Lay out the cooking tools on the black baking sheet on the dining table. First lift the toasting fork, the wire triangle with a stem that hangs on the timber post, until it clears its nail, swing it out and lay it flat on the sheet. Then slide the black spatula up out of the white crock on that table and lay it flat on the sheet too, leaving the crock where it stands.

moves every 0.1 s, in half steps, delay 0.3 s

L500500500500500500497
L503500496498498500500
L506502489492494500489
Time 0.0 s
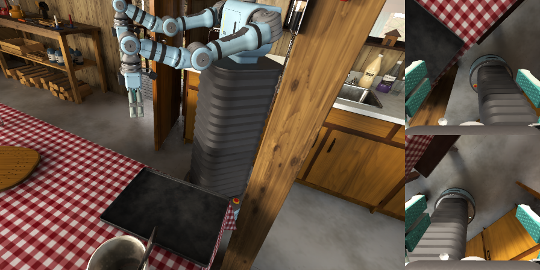C535 R410583527500600500466500594120e464544547 L447600427500600500466500594120e503552448

L511504476484490499500
L515506462476484497490
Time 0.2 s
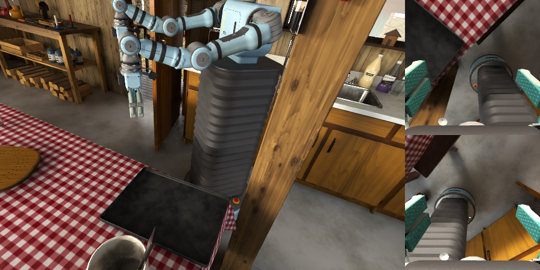C535 R410583527500600500466500594120e464544547 L447600427500600500466500594117e503552448

L521504455472480499500
L524502452469478500490
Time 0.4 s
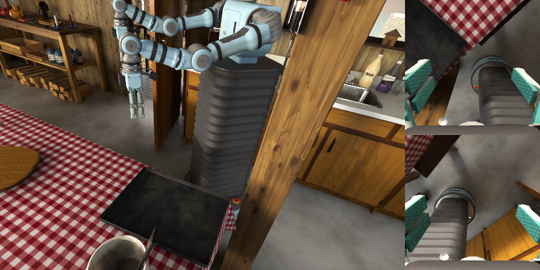C535 R410583527500600500466500594120e464544547 L448600426500600496463504593108e503553448

L526500452469478500500
L527496454467478500490
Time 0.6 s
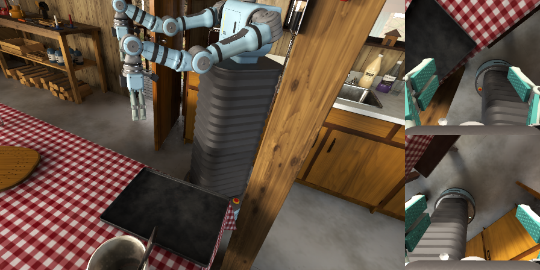C535 R410583527500600500466500594120e464544547 L449601421502599487457513589100e504555449

L529492457467478500500
L531488457467476502491
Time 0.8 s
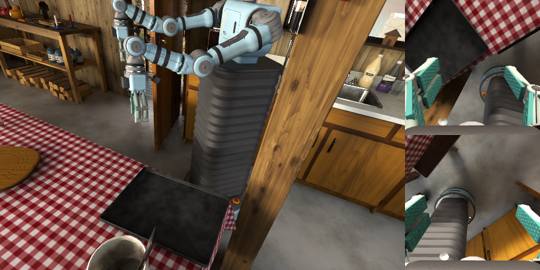C535 R410583527500600500466500594120e464544547 L452601416503597476450522584091e505559449

L532486461469476502500
L535484464469476502491
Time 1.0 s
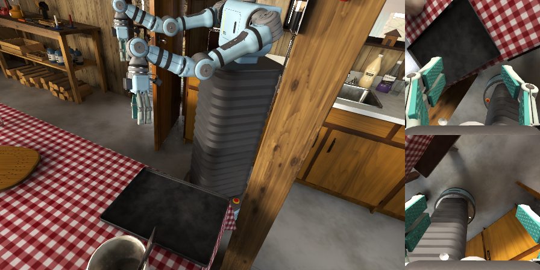C535 R410583527500600500466500594120e464544547 L455600411505594465443531576083e507562450

L537480466469478504500
L539478467469478504490
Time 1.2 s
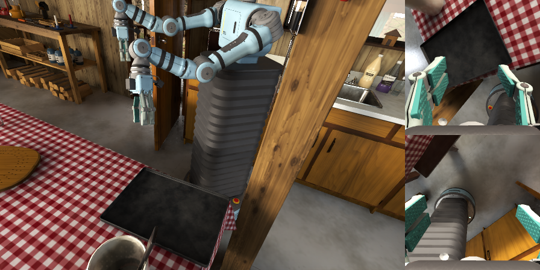C535 R410583527500600500466500594120e464544547 L458599407507589455436538567075e508564451

L540476471469476504500
L541474475469476504491
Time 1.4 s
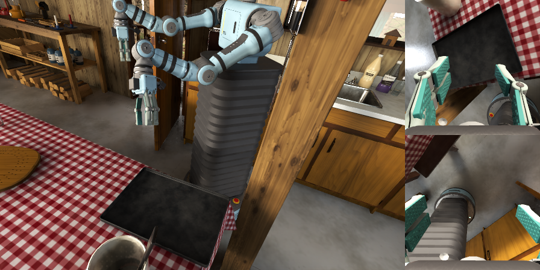C535 R410583527500600500466500594120e464544547 L462597403510584447431544557066e510567452

L545472478469476504500
L547470480468476506491
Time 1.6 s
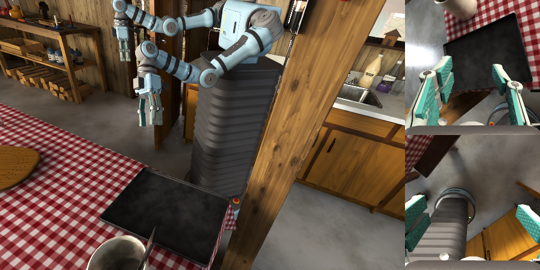C535 R410583527500600500466500594120e464544547 L466595399513578439425548546057e512570453

L548468483468474506500
L549468487470476507491
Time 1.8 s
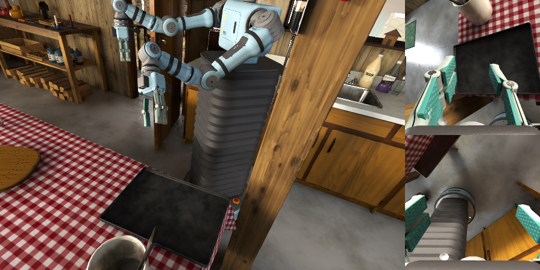C535 R410583527500600500466500594120e464544547 L471592397517571432421551534050e513573454

L553466490470476507500
L554464492470476507493
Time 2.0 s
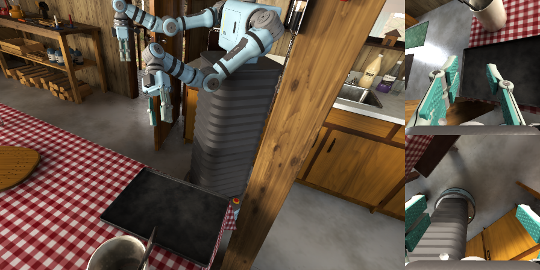C535 R410583527500600500466500594120e464544547 L477587394522562424416551517041e516576456

L556464496468474506500
L557464501468474508500
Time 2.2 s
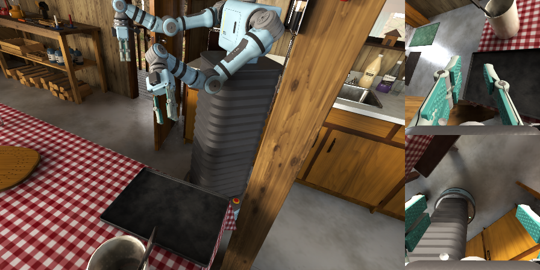C535 R410583527500600500466500594120e464544547 L481585394525556421414550508033e517578457

L558462503468476508500
L560462507470476508500
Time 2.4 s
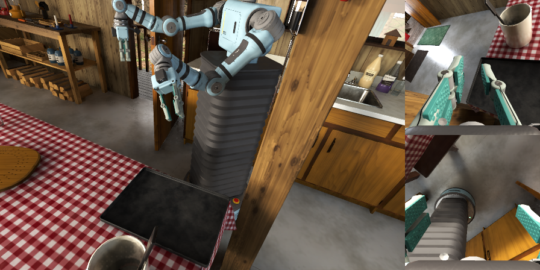C535 R410583527500600500466500594120e464544547 L487581393530549418412548496026e520580458

L561462512470474508500
L561464514470474507503
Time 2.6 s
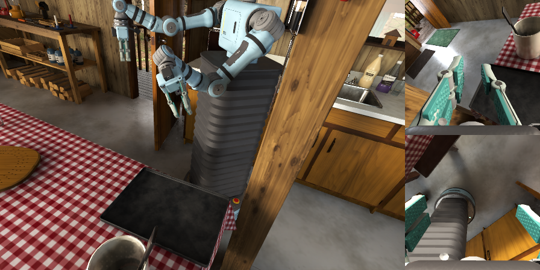C535 R410583527500600500466500594120e464544547 L493577393536540416411543482026e522582459

L562464518468476506500
L563464520468476506500
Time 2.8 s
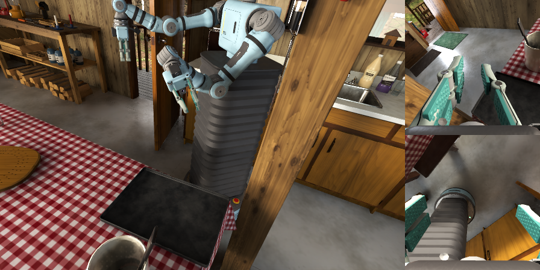C535 R410583527500600500466500594120e464544547 L500573394542533415412537471026e524584460

L565464525470476508495
L564464529470476508500
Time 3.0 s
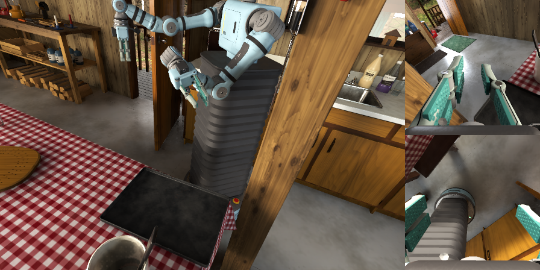C535 R410583527500600500466500594120e464544547 L507569396548525416414531460029e526586461

L563466530470474507500
L563468532470476507500
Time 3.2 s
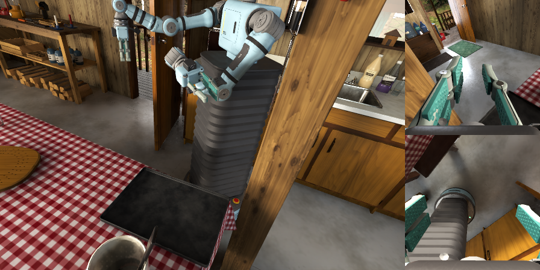C535 R410583527500600500466500594120e464544547 L514565398554517418416523450029e529588463

L552474528475480505500
L535484521481484502500
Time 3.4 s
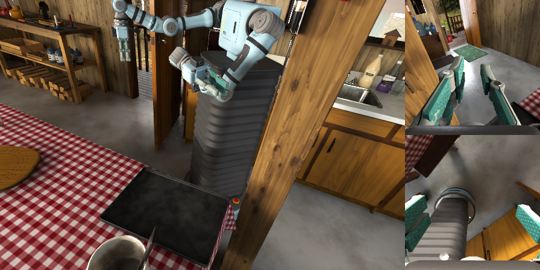C535 R410583527500600500466500594120e464544547 L520561401560510421420514441024e531589465

L520490512489490502500
hold
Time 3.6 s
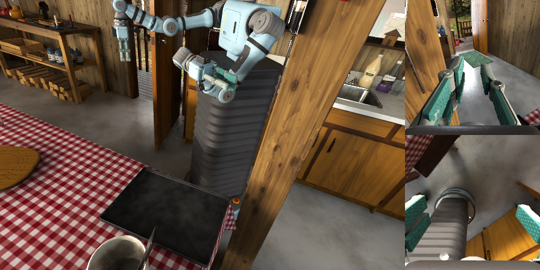C535 R410583527500600500466500594120e464544547 L527558405566504425424505435024e534591466

hold
hold
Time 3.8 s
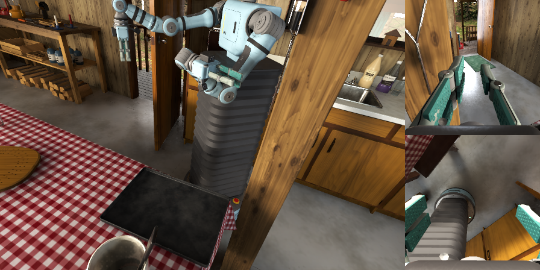C535 R410583527500600500466500594120e464544547 L531556407569501428428500431024e535592466

hold
R502504500
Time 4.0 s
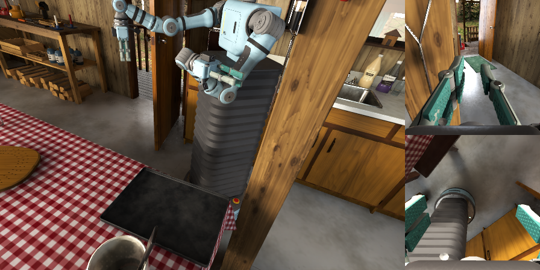C535 R410583527500600500466500594120e464544547 L531556407570501428428500430024e535592466

R502508500e500510500 Le494506497
R500512500e500514500 L500498500e491512496
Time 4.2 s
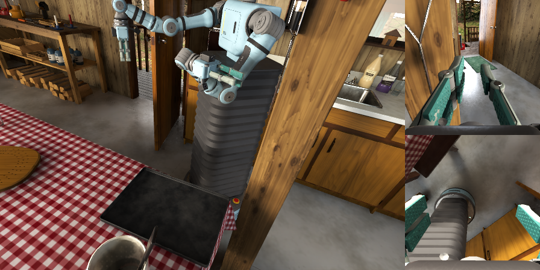C535 R410583527500600500466500594120e464544547 L531556407570500428428500430024e535591466

R500516500e500518500 Le489516496
R500518500e500520500 Le487514495
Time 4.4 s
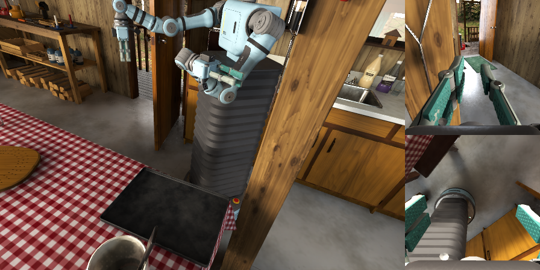C535 R411584527500600500466500594120e464545547 L531556407570500428428500430024e535591466

R500524500e500524500 Le487516495
R500528500e500528500 Le483520495
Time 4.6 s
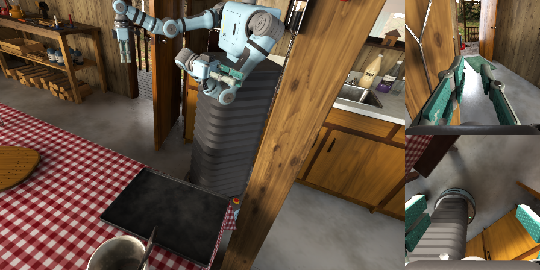C535 R411585527500600500466500594120e464546547 L531556407570500428428500430024e534593466

R500530500e500532500 Le481522494
R500534500e500536500 Le479524494
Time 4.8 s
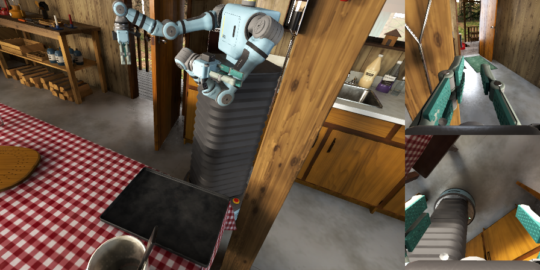C535 R410588527500600500466500594120e464548547 L531556407570501428428500430024e533594465

R500536500e500538500 Le477524492
R500538500e500540500 L500498500e475524491
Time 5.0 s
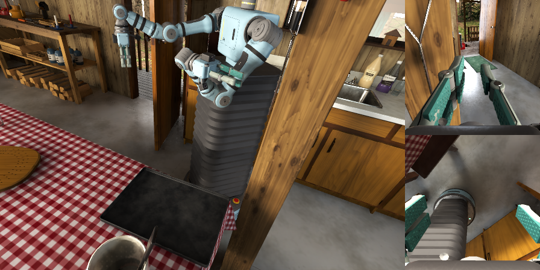C535 R410592527500600500466500594120e464553547 L531556407570501428428500430024e530597464

R500538500e500540500 Le475524491
R500542500e500542500 Le475522491
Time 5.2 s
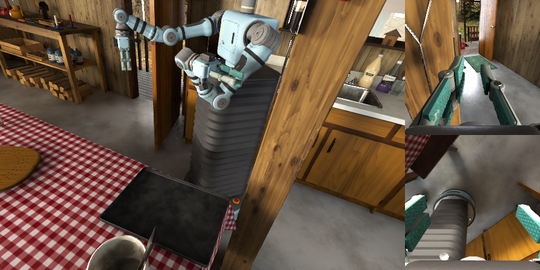C535 R410595527500600500466500594120e464555547 L531556407570501428428500430024e529599464

R502544500e500544500 Le475522491
R502544500e500544500 Le475520491
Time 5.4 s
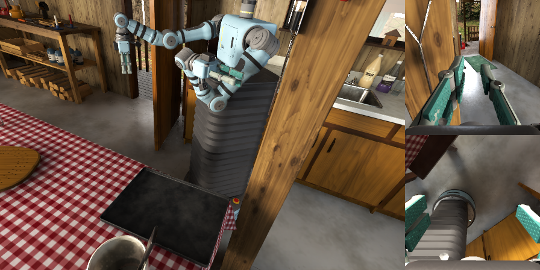C535 R410600527500600500466500594120e464560547 L531556407570501428428500430024e526601463

R500544500e500544500 Le475520491
R500544500e500544500 Le475520491
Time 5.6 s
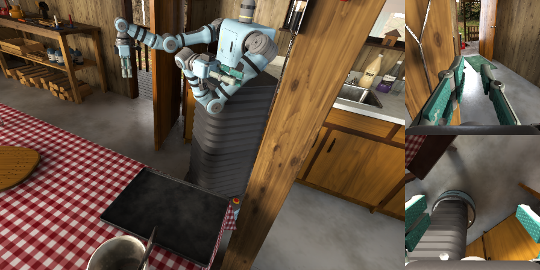C535 R410604527500600500466500594120e464564547 L531556407570501428428500430024e523604462

R500542500e500542500 Le477518492
R500542500e500542500 Le477516492
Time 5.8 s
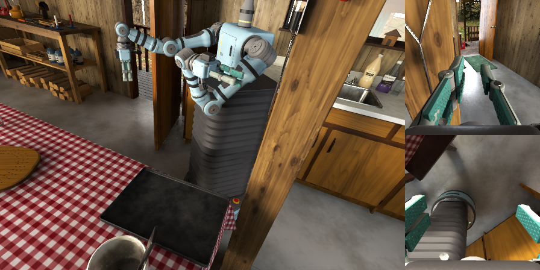C535 R411611527500600500466500594120e464572547 L531556407570501428428500430024e519607461

R500542500e500542500 Le477516492
R500538500e500542500 Le477516492
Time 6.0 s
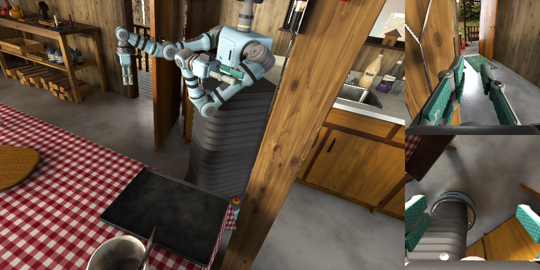C535 R410614527500600500466500594120e464574547 L531556407570501428428500430024e517608460

R500534500e500540500 Le480514490
R502532500e500536500 Le481512492
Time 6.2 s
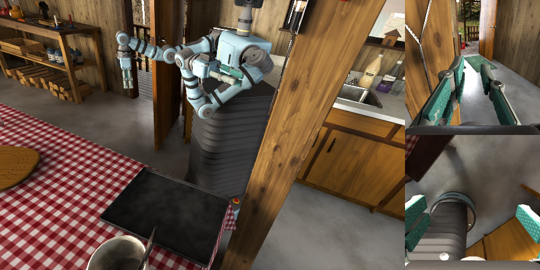C535 R410620527500600500466500594120e464581547 L531556407570501428428500430024e513610459

R500530500e500532500 Le485512493
R500528500e500528500 Le489510494
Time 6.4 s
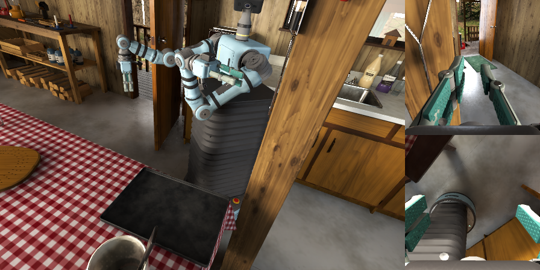C535 R410623527500600500466500594120e464583547 L531556407570501428428500430024e512610458

R500522502e500524500 Le491508496
R500518500e500520500 L502502500e494508497
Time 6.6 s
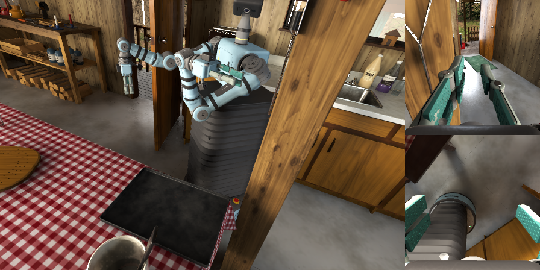C535 R411627527500600500466500594120e464587547 L531556407570501428428500430024e509611457

R502518500e500518500 Le496508497
R500512500e502512500 L500502500
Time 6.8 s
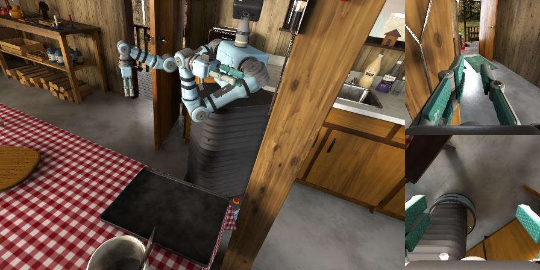C535 R410630527500600500466500594120e464591547 L531556407570501429429500430024e507612456

R500508500
hold
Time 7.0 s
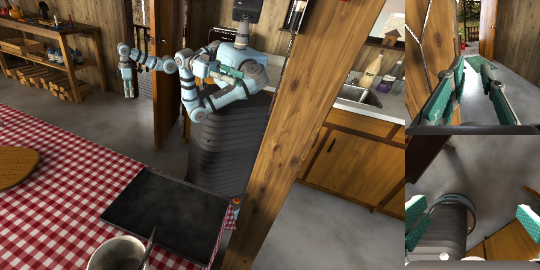C535 R410632527500600500466500594120e464593547 L531556407570501428428500430024e507613456

hold
hold
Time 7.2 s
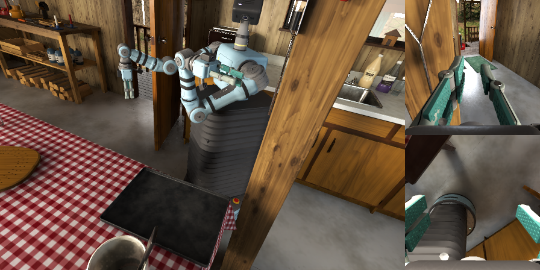C535 R410633527500600500466500594120e464594547 L531556407570501428428500430024e506613456

L514502503500494500500
L529506508500488498500
L551510512500478498500
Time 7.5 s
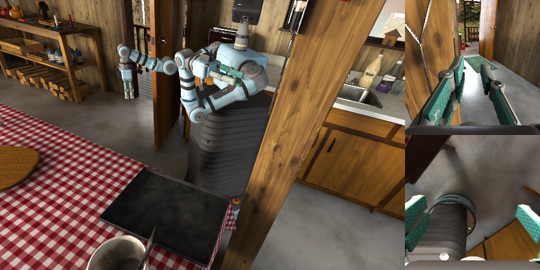C535 R410633527500600500466500594120e464594547 L531556407570500428428500430024e506613456

L568514517500470500500
L577518523500464500500
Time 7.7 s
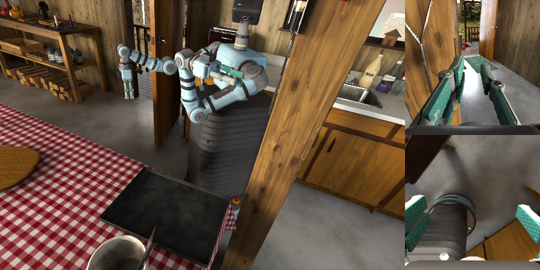C535 R410633527500600500466500594120e464594547 L532556407571500430430500429024e506613455

L576518527500464500500
L571514522500470502500
